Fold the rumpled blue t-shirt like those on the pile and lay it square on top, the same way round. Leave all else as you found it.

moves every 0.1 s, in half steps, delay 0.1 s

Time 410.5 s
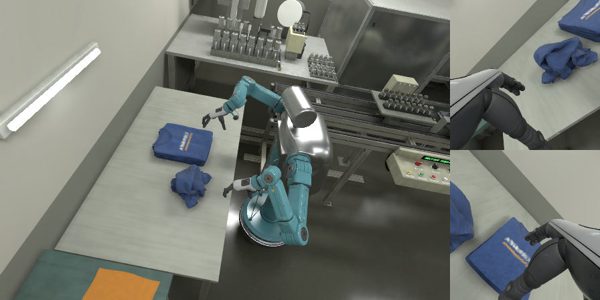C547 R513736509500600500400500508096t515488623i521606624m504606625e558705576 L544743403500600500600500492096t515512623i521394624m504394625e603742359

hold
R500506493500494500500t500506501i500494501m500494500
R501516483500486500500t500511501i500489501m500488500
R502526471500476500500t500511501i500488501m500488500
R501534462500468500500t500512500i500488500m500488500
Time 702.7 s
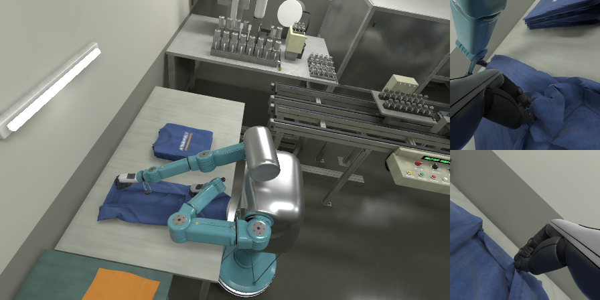C547 R391794436446584498416446498000t514539625i522548625m504548626e505746453 L497793428500600500592500460000t514463624i522449626m505449624e483735355

Rt504521491i498491496m500497497 Lt503480492i498510495m500501498
Rt502499498i500508500m500514501 Lt501500498i499493499m499488500
Rt501483500i500521501m500519501 Lt501514500i500483501m500483501
Rt502480500i500520501m501521500 Lt501517501i499480500m500485501
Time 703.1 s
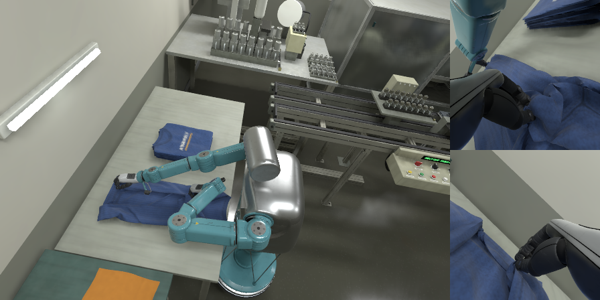C547 R391794436446584498416446498006t514537624i521556625m504559626e505746453 L497793428500600500592500460009t515465623i521442625m504439624e483735355

Rt501483500i500518500m500512499 Lt501516501i499484500m500488501
Rt500493499i500507499m500506499 Lt500506500i500493499m500494500
Rt500499499i500502499 Li500499500
Rt500501500
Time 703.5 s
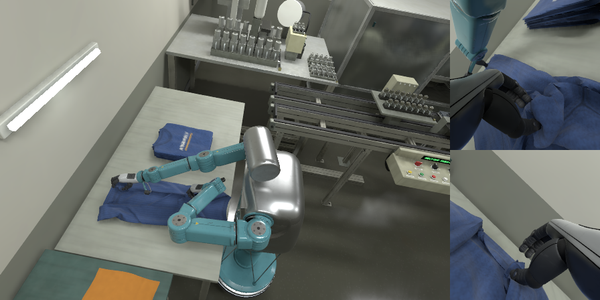C547 R391794436446584498416446498035t515522624i521572625m504572625e505746453 L497793428500600500592500460036t515479624i521428626m504428625e483735355

hold
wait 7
R497486499499500498500e496500525 L500484496500504500500
R497470502499500494500e492496549 L499468494499508498500
R499464503499500491500e491488552 L498462492499508498500
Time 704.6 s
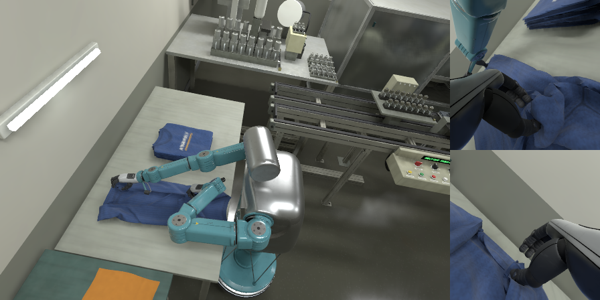C547 R391792436447585498415447498035t515522624i521572625m504572625e504746458 L497791428500600500591500459035t515479624i521428626m504428625e483732354

R502464503500500493500e491484540 L498462492500508500500
R502464503502498492500e492478530 L499464491500508500500
R501464502500498493500e492474521 L499466494500508500500
R500480500 L500478496
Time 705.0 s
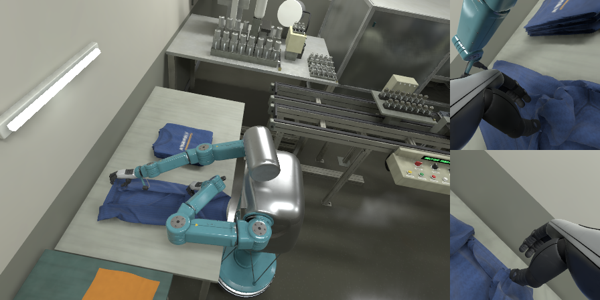C547 R391785437452588498412452497035t515522624i521572625m504572625e503741464 L497783426500600499588500453035t515479624i521428626m504428625e482727350

hold
R500500500499500498500
hold
R500498500
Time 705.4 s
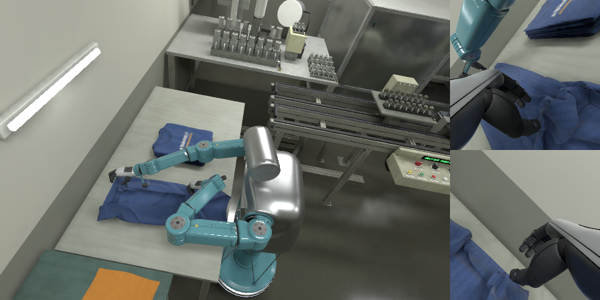C547 R391783437453588498412453498035t515522624i521572625m504572625e502741465 L497781425500600500588500452035t515479624i521428626m504428625e482727350

R504496502 L499500498
R519484512501496495500 L491492493502504499500
R538470521503490489500 L484484484502508499500
R559454533502484485500 L473476474500510500500
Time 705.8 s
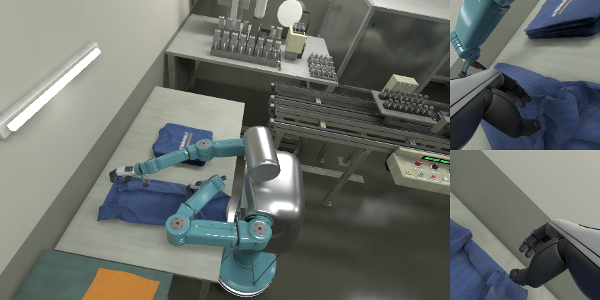C547 R394781439456590498411455496035t515522624i521572625m504572625e503740475 L495780424501600500587500451035t515479624i521428626m504428625e482726346

R576448538504480479500 L467474468500512500500
R584450541505478476500 L462474467500514500500e508476435
R587458537505478476500 L460476468500514500500e511478436
R588470534503478477500 L458482469500512500500e513484439
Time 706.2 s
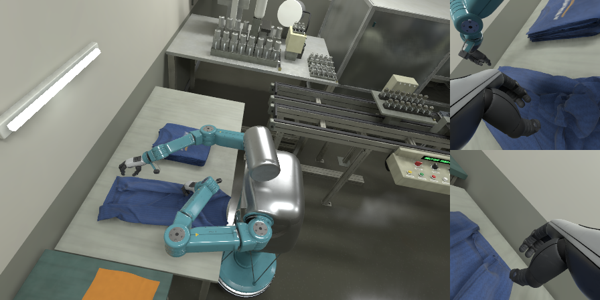C547 R410771446468595495407468482035t515522624i521572625m504572625e508733498 L488775418500600500582500443035t515479624i521428626m504428625e483721333

R589482533504476479500 L459488471500512500500
R591492532506472483500e543480572 L458490472500512500500
R593498531505470485500e548484569 L458492472500514500500
R596502529506468487500e552490564 L456494473500514500500
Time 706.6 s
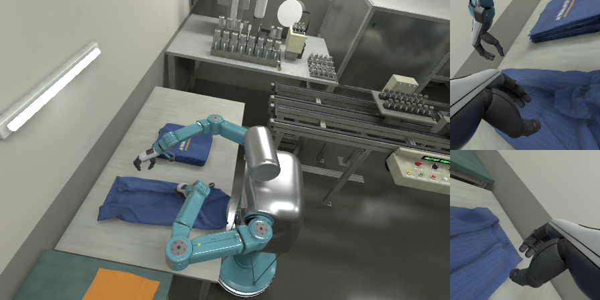C547 R430767453481598495409481464035t515522624i521572625m504572625e517729514 L479772412500600500576500435035t515479624i521428626m504428625e486720321

R598502528506466490500e554492559 L455494475500512500500
R598502528506466490500 L455494475500512500500
R599504525507466489500 L452496475500512500500
R600504524507466489500 L451496476500514500500
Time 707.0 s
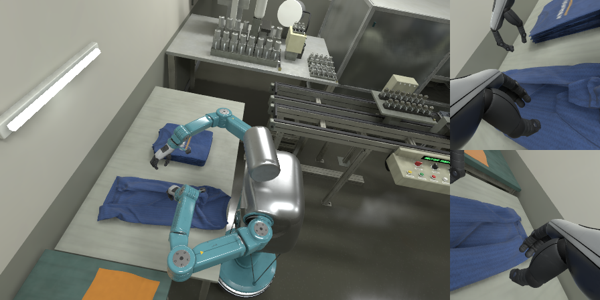C547 R450768459489599496419488443035t515522624i521572625m504572625e529728525 L470771406500600500569500428035t515479624i521428626m504428625e489720314

R601506521505468488500 L452496477502514499500
R596508520505470488500 L454498481500512500500
R586508516506474490500 L459500482500510500500
R567508511503478494500 L467500487500508500500
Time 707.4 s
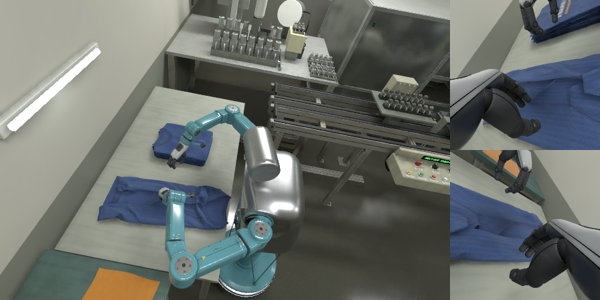C547 R471769463496600499433496425035t515522624i521572625m504572625e541728533 L460770402501600500562499422035t515479624i521428626m504428625e491720311

R549506508501484495500 L476500491
R526504505 L488500495501502502500
R510502501501498497500
R502500499 L500500500
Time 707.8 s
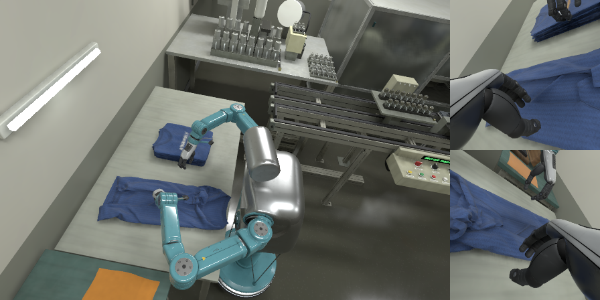C547 R480770465499600500440499420035t515522624i521572625m504572625e545728535 L455770400500600500560500420035t515479624i521428626m504428625e491721310

hold
B499500500
B491500500
B476500500
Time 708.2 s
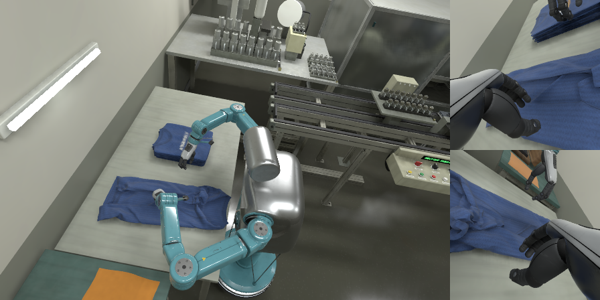C547 R480770465500600500440500420035t515522624i521572625m504572625e546728535 L456770400500600500560500420035t515479624i521428626m504428625e493721310

B461500500
B452500500
B451500500
B458500500
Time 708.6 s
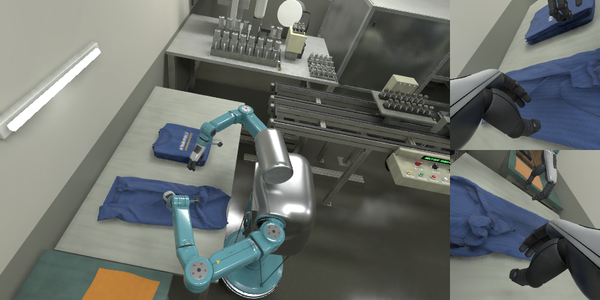C547 R498770462499600500440500420035t515522624i521572625m504572625e565728532 L473770398500600500560500420035t515479624i521428626m504428625e511721307

B472500500
B489500500
hold
hold
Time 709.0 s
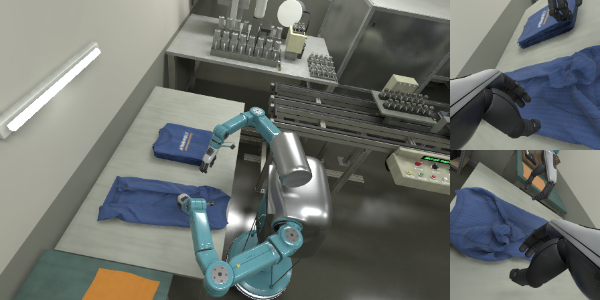C547 R508770460499600500440499420035t515522624i521572625m504572625e572728530 L484770396500600500560500420035t515479624i521428626m504428625e519721306

hold
hold
hold
hold
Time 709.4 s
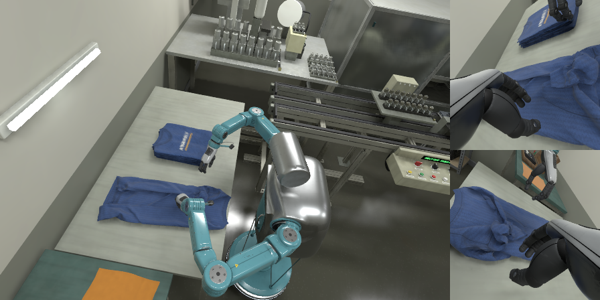C547 R507770461499600500440500420035t515522624i521572625m504572625e572728530 L483770396500600500560500420035t515479624i521428626m504428625e518721306

R510504485500494500500
R523510468500486500500
R532518456500480500500
R535524449500476500500
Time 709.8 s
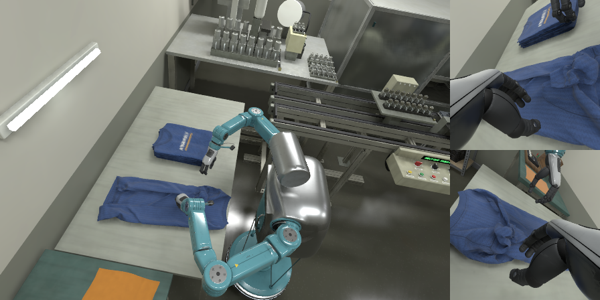C547 R511771456499600500446500416035t515522624i521572625m504572625e570729530 L483770396500600500560500420035t515479624i521428626m504428625e518721306

R538530450500472500500
R537536453499472498500
R534540459499474498500
R533542462500474500500
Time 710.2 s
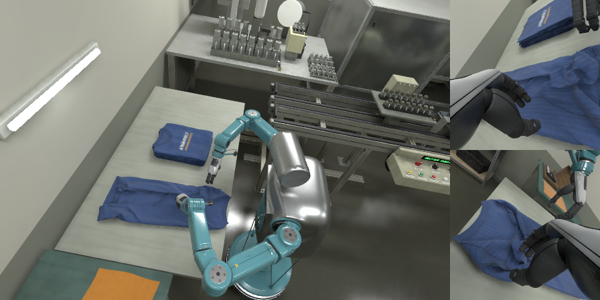C547 R518778446500600500463500407035t515522624i521572625m504572625e566733527 L483770396500600500560500420035t515479624i521428626m504428625e518721306

R533548466500476500500
R529554471500478500500
R519556482500484500500
R510552489500492500500e496518493
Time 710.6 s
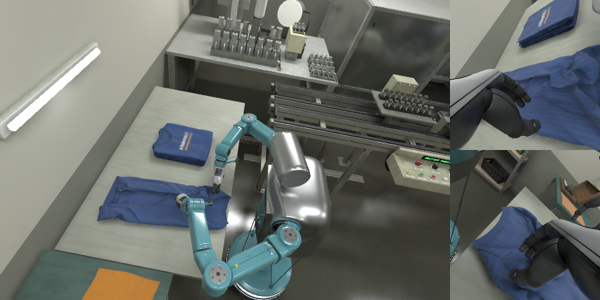C547 R525789439500600500480500402035t515522624i521572625m504572625e564739524 L483770396500600500560500420035t515479624i521428626m504428625e518721306

R502542496
R502532499
R501518502
R500506500
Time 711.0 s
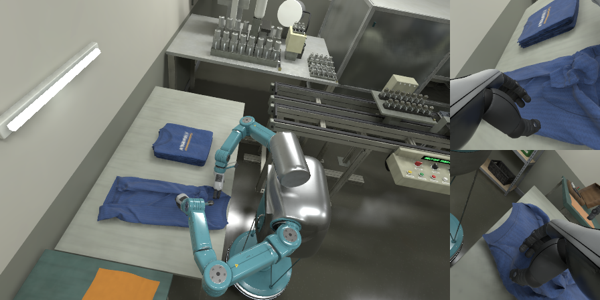C547 R526797438500600500481500402035t515522624i521572625m504572625e564741524 L483770396500600500560500420035t515479624i521428626m504428625e518721306

hold
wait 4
R498498501
hold
hold
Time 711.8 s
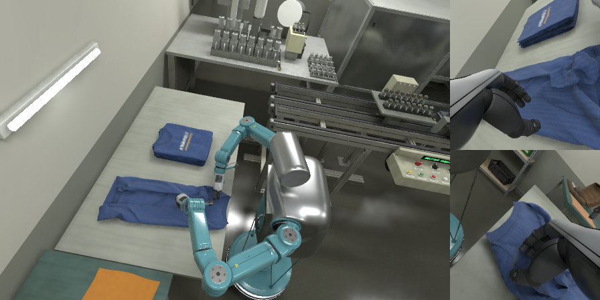C547 R525797438500600500481500402035t515522624i521572625m504572625e564741524 L483770396500600500560500420035t515479624i521428626m504428625e518721306

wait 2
R500502500
hold
R500502500
R500502500
R500504500
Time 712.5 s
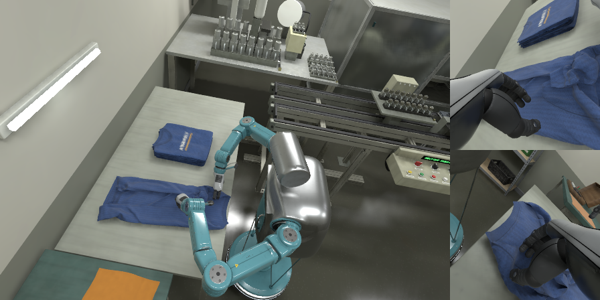C547 R525797438500600500481500402035t515522624i521572625m504572625e564741524 L483770396500600500560500420035t515479624i521428626m504428625e518721306

R500504500
R500504500
hold
R500502500
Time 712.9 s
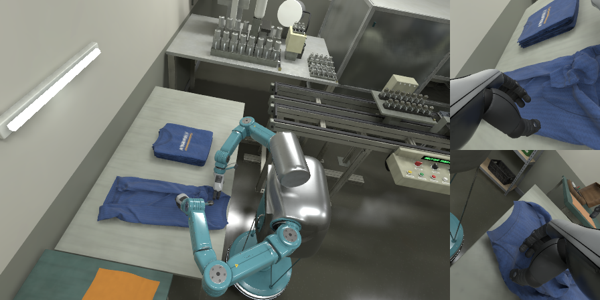C547 R525798438500600500481500402035t515522624i521572625m504572625e564742523 L483770396500600500560500420035t515479624i521428626m504428625e518721306

R500502500
hold
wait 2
R500502500496498500500
R501504502491498501500
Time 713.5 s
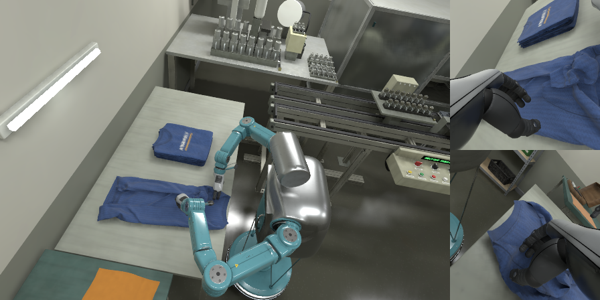C547 R525799438500600499482499402035t515522624i521572625m504572625e564742524 L483770396500600500560500420035t515479624i521428626m504428625e518721306

R501504502491500501500
hold
hold
R502502499
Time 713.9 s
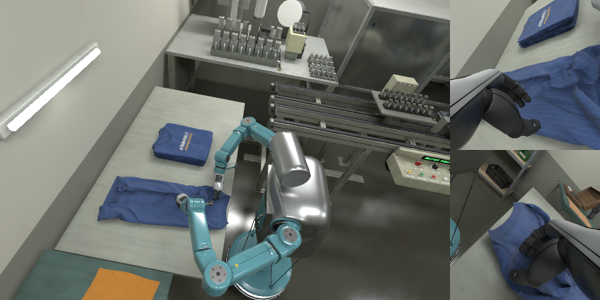C547 R525799438499600495482495402035t515522624i521572625m504572625e566743524 L483770396500600500560500420035t515479624i521428626m504428625e518721306

Rt500499500
hold
R500502500
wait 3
Rt500504500i500496500m500495500
hold
R500504500t500504500i500496500m500495500
Rt500504500i500496500m500495500
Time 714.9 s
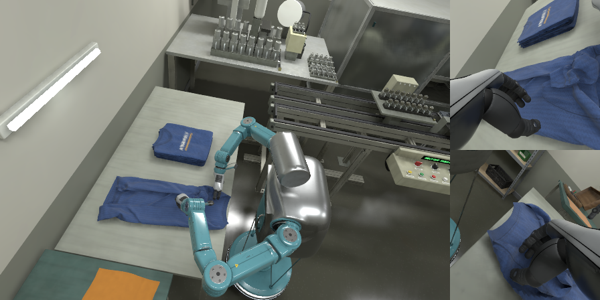C547 R525799438499600495482495402029t515525624i521569625m504568625e566743524 L483770396500600500560500420035t515479624i521428626m504428625e518721306

R500502500t500504500i500496500m500495500
Rt500504500i500495500m500495500
Rt500504500i500495500m500495500
Rt500504500i500495500m500495500
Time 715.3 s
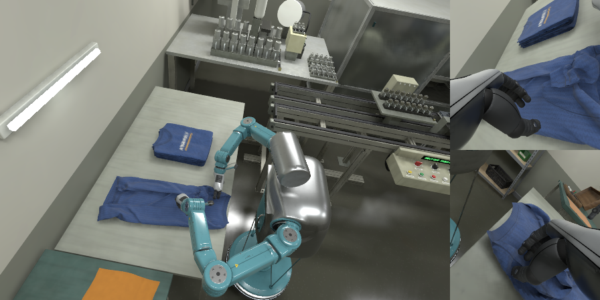C547 R525799438499600495482495402020t515529624i521564625m504563625e566743524 L483770396500600500560500420035t515479624i521428626m504428625e518721306

Rt500504500i500495500m500495500
Rt500505500i500495500m500495500
Rt500505500i500494500m500494500
Rt500506500i500494500m500494500
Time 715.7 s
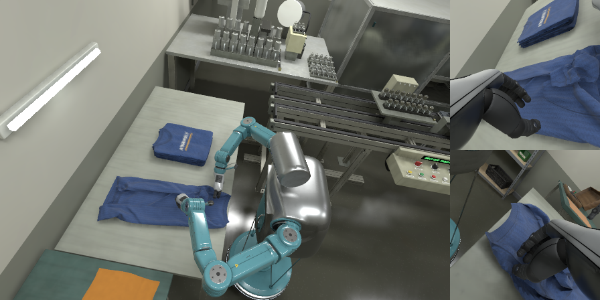C547 R525799438499600495482495402011t515532625i521559626m504558626e566743524 L483770396500600500560500420035t515479624i521428626m504428625e518721306

Rt500506500i500493500m500494500
Rt500506499i500493499m500493499
Rt500507499i500492498m500493499
R499504503t500505499m500497498
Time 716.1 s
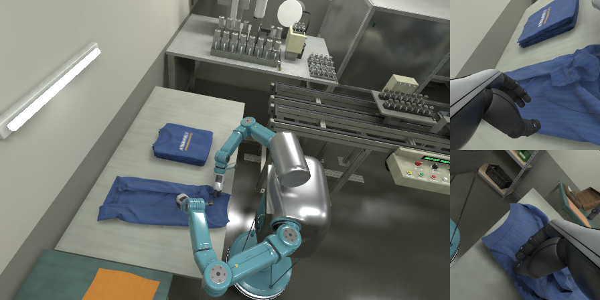C547 R525799438499600495482495402002t515535625i521553626m504553627e566743524 L483770396500600500560500420035t515479624i521428626m504428625e518721306

R499502503t501515496i499491497m501494497
Rt502526490i498484493m501491495
Rt504532485i497479490m501488494
Rt504532485
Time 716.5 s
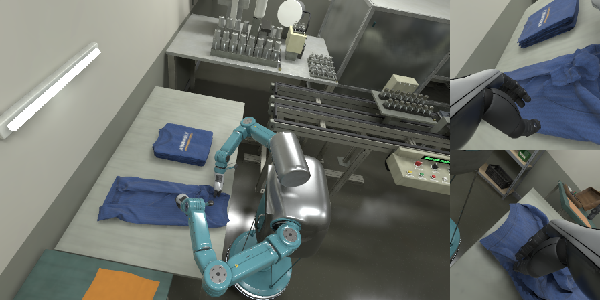C547 R525799438499600495482495402000t514537625i518551626m504551626e566743524 L483770396500600500560500420035t515479624i521428626m504428625e518721306

hold
hold
hold
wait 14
R501492502502502499500
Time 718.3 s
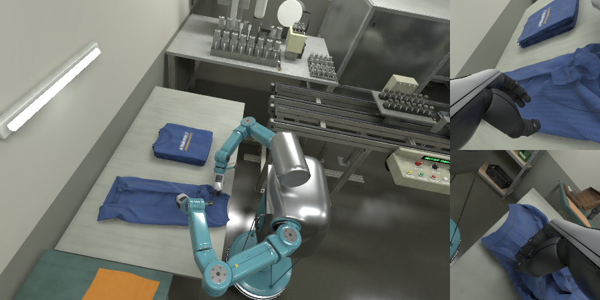C547 R525799438499600495482495402000t515537625i521551626m502549625e566743524 L483770396500600500560500420035t515479624i521428626m504428625e518721306

R502478503504506500500
R503468505506510499500
R505468509506512499500
R509478515504518500500
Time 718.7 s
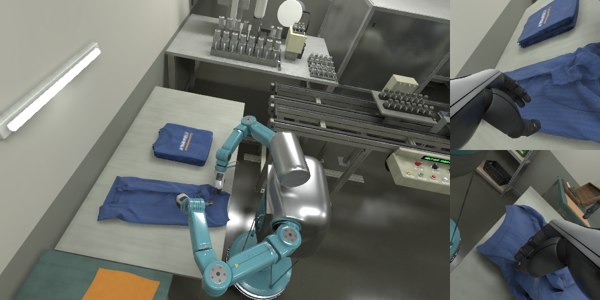C547 R526793440500600499476499403000t515538625i521551626m503547624e566740525 L483770396500600500560500420035t515479624i521428626m504428625e518721306

R513488522502524499500
R522494529502526499500
R527498533500528500500
R528502532500528500500
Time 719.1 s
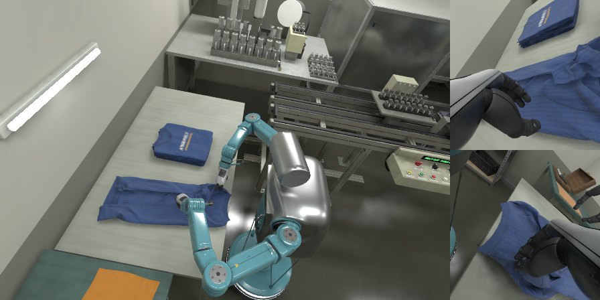C547 R530791445500600500458500409000t515538625i521551626m503547624e574738530 L483770396500600500560500420035t515479624i521428626m504428625e519721306

R527506526500526500500
R524514521500524500500
R521520516500522500500
R516520511500518500500
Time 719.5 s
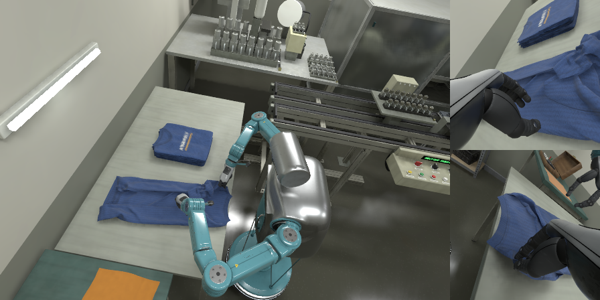C547 R535794450500600500442500418000t515538625i521551626m503547624e583738533 L483770396500600500560500420035t515479624i521428626m504428625e519721306

R512516505500512500500
R506510503
hold
hold
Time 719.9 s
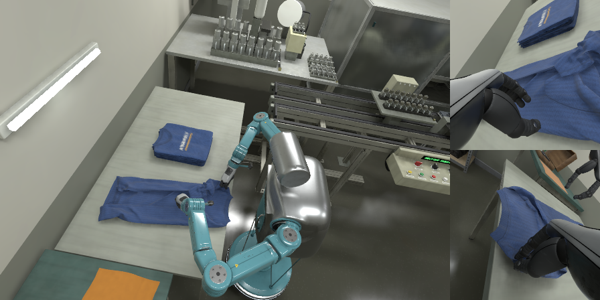C547 R537796451500600500438500421000t515538625i521551626m503547624e585738534 L483770396500600500560500420035t515479624i521428626m504428625e518721306

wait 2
L514500515500498500500t500498500i500502499
L529502529t500494499i500505499m500501500
L543504544500496500500t500498500i500502500m499500500
L549508552500494500500t500495500i500503500m500502500
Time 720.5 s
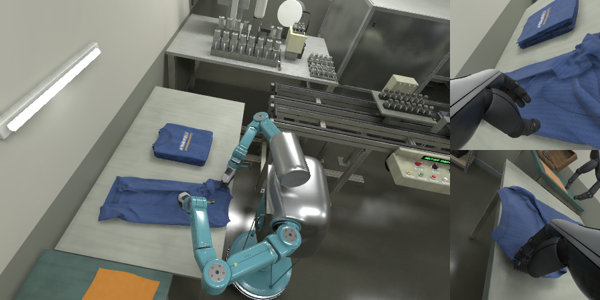C547 R537796451500600500438500421000t515538625i521551626m503547624e585738534 L487771400500600500561500421030t515475624i521431625m504428625e517721310

L553512557500494500500t500502500i500498500m500501500
L553514557500494500500t500502500
L551516556500494500500
L550518554500494500500e482504560
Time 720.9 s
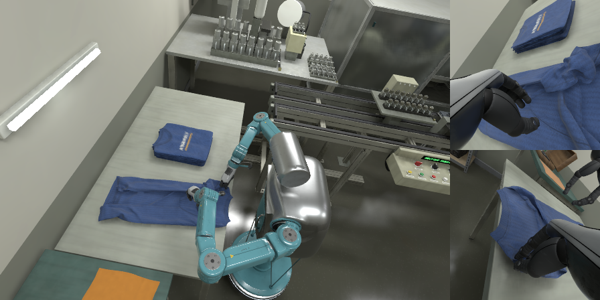C547 R537796451500600500438500421000t515538625i521551626m503547624e585738534 L498773412500600500565500424031t515476624i521430625m504430625e512723321

L549520555500492500500
L548522553500490500500
L545526548500490500500
L537526543500492500500
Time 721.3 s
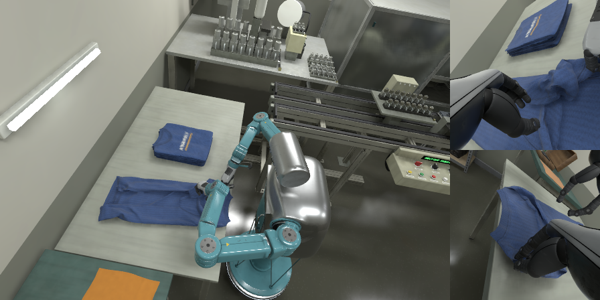C547 R537796451500600500438500421000t515538625i521551626m503547624e585738534 L508778423500600500569500428032t515477624i521430625m504430625e509725335

L529524534500494500500
L521518524500496500500
L512510512
L503502505500498500500
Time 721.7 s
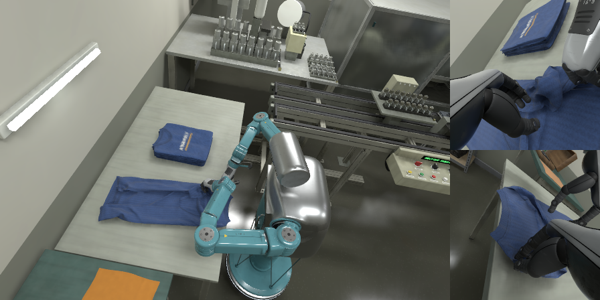C547 R537796451500600500438500421000t515538625i521551626m503547624e585738534 L514782430500600500572500431032t515477624i521430625m504430625e509728342

L500500500
hold
L501502502t500504500i500496500m500496500
L502508515
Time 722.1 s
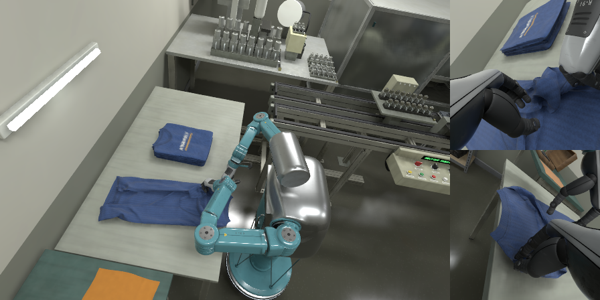C547 R537796451500600500438500421000t515538625i521551626m503547624e585738534 L514782430500600500573500431033t515477624i521429625m504429625e509728343

L504516530500498500500e502504534
R500500500 L504526535500494500500
L504534530501494502500
L504544519501496502500
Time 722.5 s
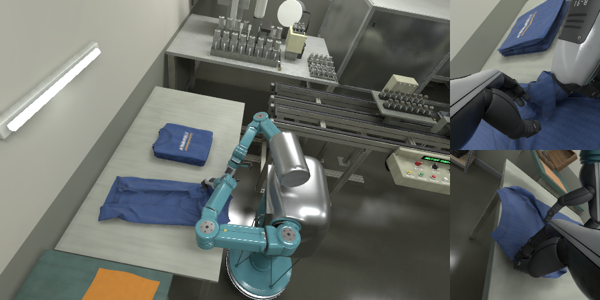C547 R537796451500600500438500421000t515538625i521551626m503547624e585738534 L515787436500600500575500434040t515480624i521426625m504426625e510731350

L502544511500498500500
L500538504500498500500
L501530502
L500518500
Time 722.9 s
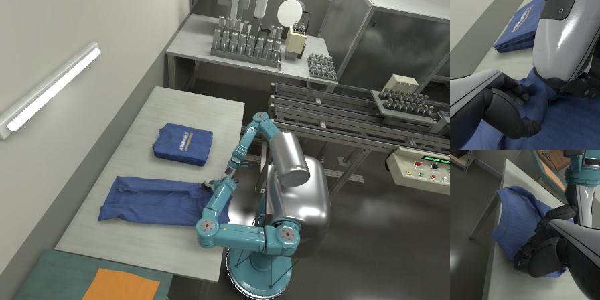C547 R537796451500600500438500421000t515538625i521551626m503547624e585738534 L515796438500600500576500435040t515480624i521426625m504426625e511737352

hold
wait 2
Lt500495500i500504500m500504500
hold
Li500504500m500504500
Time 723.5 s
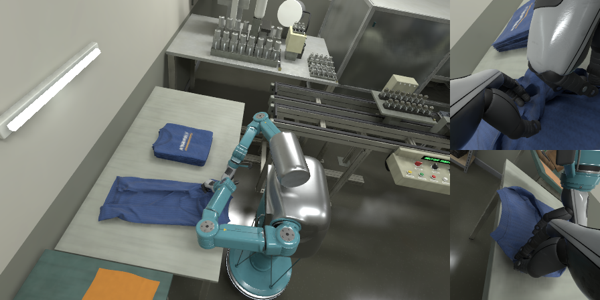C547 R537796451500600500438500421000t515538625i521551626m503547624e585738534 L515796438500600500576500435036t515478624i521428625m504428625e511737352

Lt500497500i500504500m500504500
Lt500497500i500504500m500504500
Li500504500m500504500
Lt500497500i500504500m500504500
